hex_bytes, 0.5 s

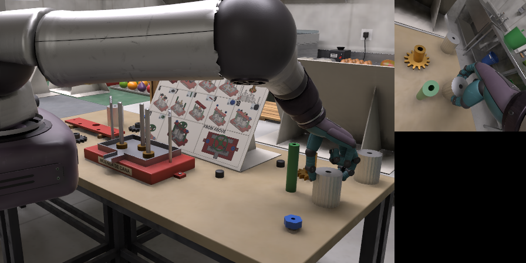R 279 326 810, 0 100 0, 98 0 19, 50, tips 16 13 124, 23 78 126, 6 79 125, -9 40 62, -21 40 56. Base. Camera 391, 0 28 96, 100 -1 0

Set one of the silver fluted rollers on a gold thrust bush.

8097F359B800800800A178008008008008008008008008007F78057CF7FA8067E4800800800
